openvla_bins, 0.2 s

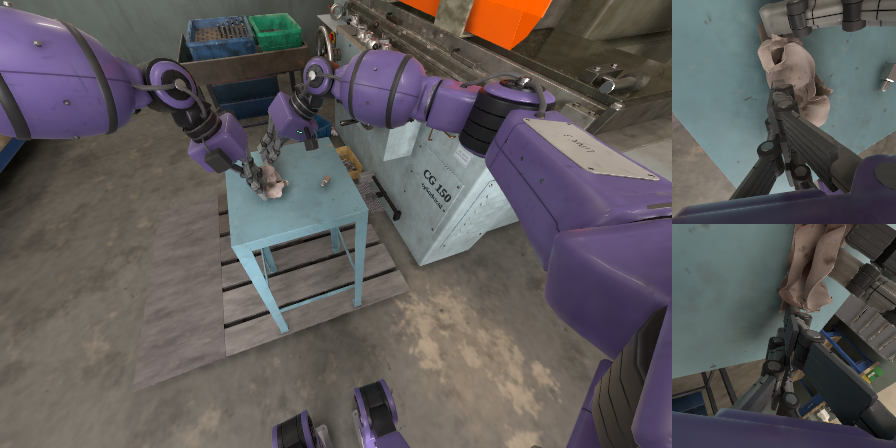R -191 -186 609, -67 47 57, -63 5 -78, 0. L -182 -92 549, 34 49 80, 92 -35 -17, 0. Camera 1200, 0 -58 -81

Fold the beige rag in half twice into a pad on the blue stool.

129 126 126 128 129 128 0 128 128 128 128 128 128 0
